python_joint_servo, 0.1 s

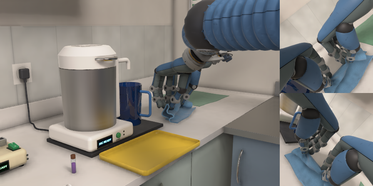R joints 123 17 -12 81 85 -37 -125, 840 -419 61, 20 7 -98, 82 54 21, 0, tips 26 61 198, 38 87 201, 7 84 199, -22 81 194. L joints 88 -19 81 50 -135 -63 73, 817 -310 70, 21 1 -98, -96 18 -21, 0, tips 29 -62 198, 39 -87 201, 7 -82 199, -22 -80 193. Torso joints 305. Camera 145 712 371, 61 -76 -21, -78 -63 -1
right.servo_j([2.147, 0.289, -0.211, 1.407, 1.483, -0.647, -2.186])
right.gripper.move(0.000)
right.move_thumb(0.026, 0.061, 0.198)
right.move_index(0.038, 0.087, 0.201)
right.move_middle(0.007, 0.084, 0.199)
right.move_ring(-0.022, 0.081, 0.194)
left.servo_j([1.528, -0.330, 1.407, 0.865, -2.348, -1.091, 1.271])
left.gripper.move(0.000)
left.move_thumb(0.029, -0.062, 0.198)
left.move_index(0.039, -0.087, 0.201)
left.move_middle(0.007, -0.082, 0.199)
left.move_ring(-0.022, -0.080, 0.193)
torso.move(0.305)

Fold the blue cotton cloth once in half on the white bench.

right.servo_j([2.145, 0.299, -0.197, 1.410, 1.504, -0.639, -2.218])
right.move_thumb(0.029, 0.085, 0.190)
right.move_index(0.036, 0.071, 0.195)
right.move_middle(0.008, 0.078, 0.196)
left.servo_j([1.528, -0.324, 1.395, 0.878, -2.368, -1.088, 1.295])
left.move_thumb(0.029, -0.087, 0.189)
left.move_index(0.037, -0.069, 0.194)
left.move_middle(0.007, -0.077, 0.196)
